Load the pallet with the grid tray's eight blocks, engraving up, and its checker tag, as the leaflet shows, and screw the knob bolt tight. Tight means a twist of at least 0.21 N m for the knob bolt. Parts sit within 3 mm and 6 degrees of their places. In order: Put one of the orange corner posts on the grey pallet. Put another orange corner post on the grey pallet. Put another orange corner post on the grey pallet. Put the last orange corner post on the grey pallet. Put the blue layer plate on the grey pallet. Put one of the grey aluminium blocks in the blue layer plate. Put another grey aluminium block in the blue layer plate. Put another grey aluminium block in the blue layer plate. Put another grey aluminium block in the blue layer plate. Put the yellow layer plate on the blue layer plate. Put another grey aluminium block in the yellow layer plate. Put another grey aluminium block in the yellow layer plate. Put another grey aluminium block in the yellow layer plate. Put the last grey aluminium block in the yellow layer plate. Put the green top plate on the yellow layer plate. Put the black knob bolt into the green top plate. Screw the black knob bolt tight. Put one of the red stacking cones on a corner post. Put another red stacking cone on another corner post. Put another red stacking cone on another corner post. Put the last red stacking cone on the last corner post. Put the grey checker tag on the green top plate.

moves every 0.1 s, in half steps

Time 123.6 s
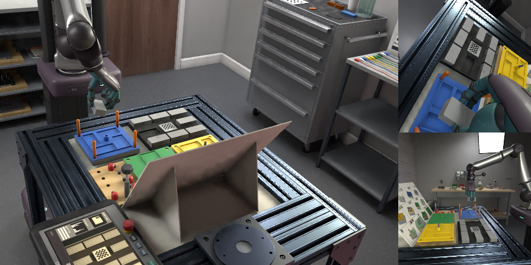C532 R438666535475596489587527541028t515524624i522567625m506567625r490543556l478542551e399576603

R466520483523480467500
R468520483521482469500
R470524484520482471500
R476530486518486474500
R479536489513488480500
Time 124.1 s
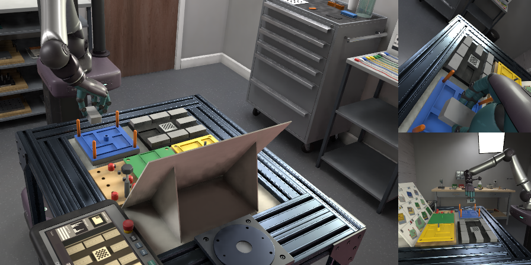C532 R433672532496600501585503553028t514524624i522567625m506567625r490543556l478542551e394581592

R485544492510492487500
R490548497
R496552499503498496500
R498554502
R498550502
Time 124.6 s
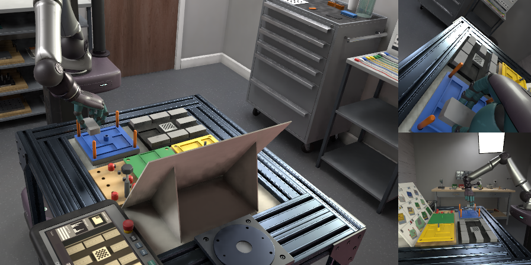C532 R432682531501600504583497556028t514524624i522567625m506567625r490543556l478542551e392586584

R498546502
R500540502
R499534504
R500524502
R500514502
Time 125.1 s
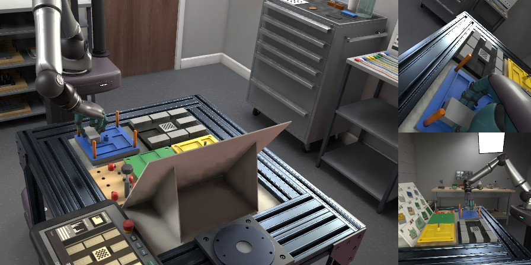C532 R432690531501600504583497556028t514524624i522567625m506567625r490543556l478542551e391589580

hold
hold
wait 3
R498496502498500500500
R497498504496500499500
R497498504494502499500
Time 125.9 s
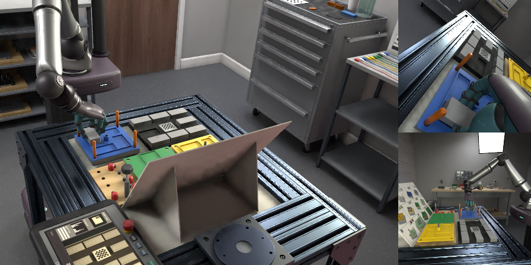C532 R432690532501600503583497556028t514524624i522567625m506567625r490543556l478542551e391589580

R499500504492502499500
R499498504492502499500
hold
R498498502496502499500
hold
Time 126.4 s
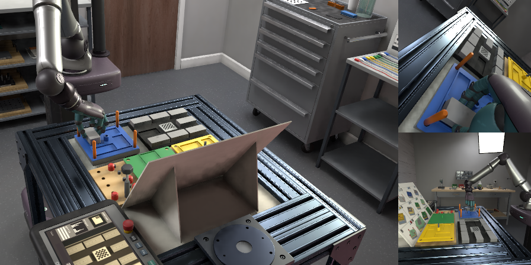C532 R432690532501600499584499555028t514524624i522567625m506567625r490543556l478542551e391587582

R498498502
hold
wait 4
R498500502
R498502502
R498504502
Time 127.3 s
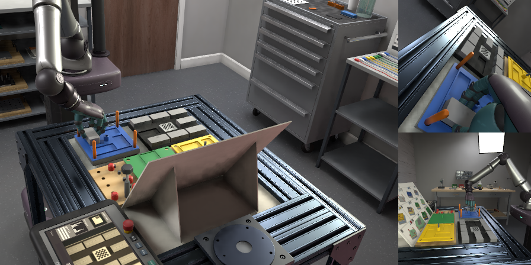C532 R431691532501600499584499554028t514524624i522567625m506567625r490543556l478542551e391587583

R500504502
R500506502
hold
R499504504
hold
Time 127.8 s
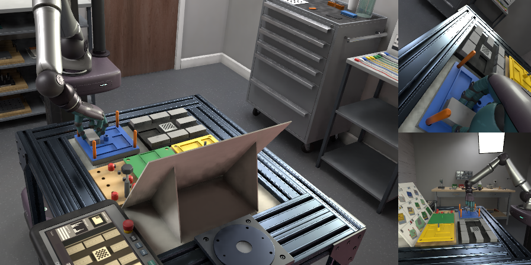C532 R431692532501600499584500554028t514524624i522567625m506567625r490543556l478542551e391588582

hold
R498500502
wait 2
R500500502t501514497i500492498m500495499
Rt500499500i500499500m500499500
Rt500498500i500502500m500502500
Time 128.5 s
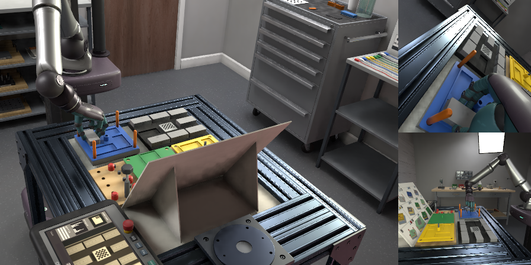C532 R431692532501600499584499554030t514523624i523567625m506567626r490543556l478542551e391588582

Rt500496500i499504500m500504500
Rt500494500i500509500m500509500r500499502l500499502
Rt501494500r500497503l500499504
Rt501497500i501505500r500499505l500499503
Rt501500500r500499503l501498503
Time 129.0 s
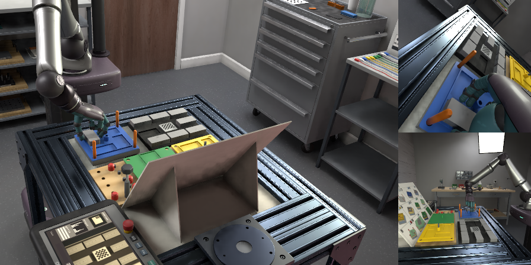C532 R431692532501600499584500554046t515516624i523576625m506576626r490541559l478540554e391588582

Ri501500500r500500502l501498503
Rt500501500r500501504l501499503
Rt500501500r500501504
Rl500500502
Rr500500502
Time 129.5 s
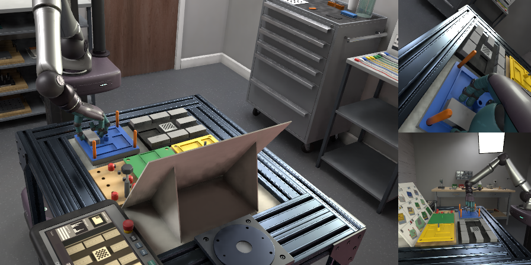C532 R431692532501600499584500554045t515517624i524576625m506577626r490542565l479539559e391588582

Rr500499501l500500502
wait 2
R500496502r500499501
R498494502
R498488502
R498482502
R498472502e506490513
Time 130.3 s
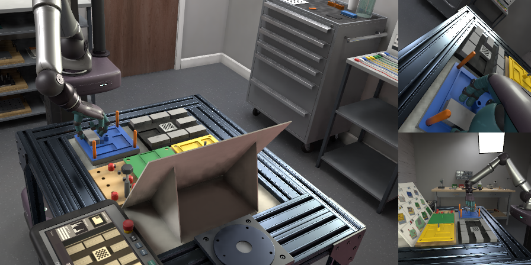C532 R431691532501600499584499554045t515517624i524576625m506577626r490540566l479539560e391587583

R498462502
R500452500
R500446502
R501448504500504498500
R505450509500508498500
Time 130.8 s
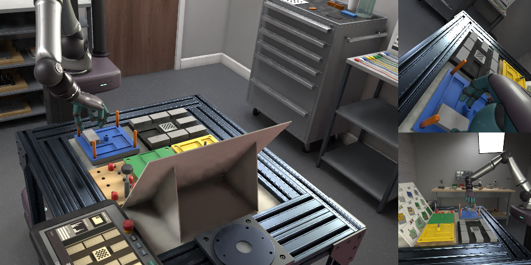C532 R431683532501600499584500554045t515517624i524576625m506577626r490540566l479539560e391584587

R512460514500518500500
R521468521500526500500
R528480528500536500500
R534488533500542500500
R535494535502548500500
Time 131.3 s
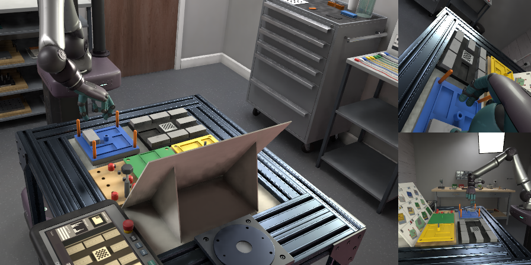C532 R435676535502600498592499540045t515517624i524576625m506577626r490540566l479539560e392579596

R537498538502548500500
R537500540500550500500
R539502540500550500500
R537500540500550498500
R537498538500550498500
